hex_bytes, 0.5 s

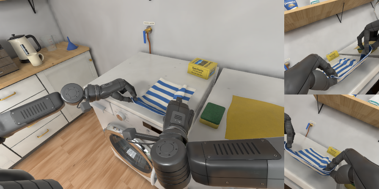R 66 361 319, 5 78 62, 38 -59 71, 0, tips 10 51 121, 25 48 125, 6 77 124, -10 40 59, -21 39 53. L -70 359 419, 60 78 14, -66 59 -46, 0, tips 15 -39 126, 23 -50 125, 8 -49 127, -10 -43 56, -22 -42 51. Head 36 32. Camera 425, -6 63 77, 100 9 0

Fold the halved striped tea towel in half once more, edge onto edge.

7A3697947800800800FFF7FA7F080B80380D8077FF7F17FF80280B7EB7F68197EF7EA8F08D6800800800FFF800800800800800800800800800800800800800800800800800
